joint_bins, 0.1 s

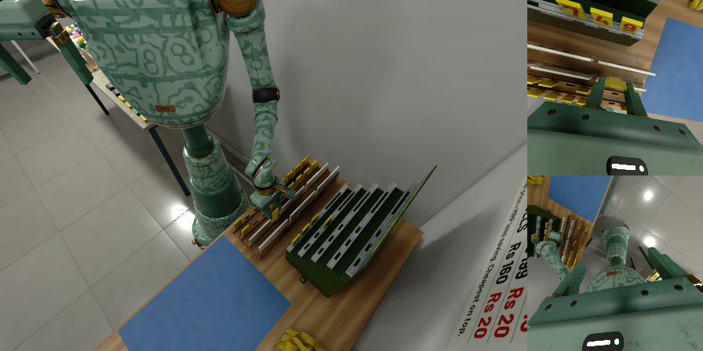R joints 122 25 -93 106 -96 112 -136, 342 -65 714, 0 0 -100, 0 -100 0, 110. L joints -3 12 -2 95 31 -98 81, 354 335 210, 16 18 -97, 74 -67 0, 35. Torso joints 711. Base. Camera 728 337 959, -57 -4 -82, -3 100 -3

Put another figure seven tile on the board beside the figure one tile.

128 128 128 128 128 128 128 255 135 135 133 123 137 125 123 1 128 128 128 128
